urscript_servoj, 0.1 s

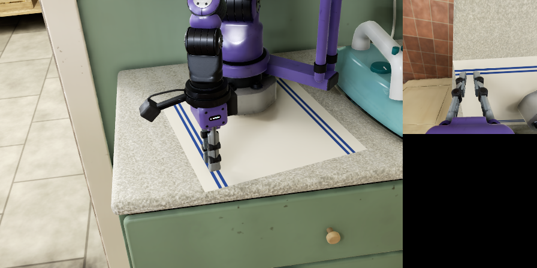R joints -24 16 125 0 39 59, 240 108 866, 0 0 -100, -56 -83 0, 14. Camera 733 515 1356, -62 -54 -57, -62 78 -6
servoj([-0.4237, 0.2764, 2.1852, -0.0010, 0.6795, 1.0221])
rq_move(211)

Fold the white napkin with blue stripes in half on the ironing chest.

servoj([-0.4208, 0.3227, 2.1971, -0.0004, 0.6223, 1.0190])
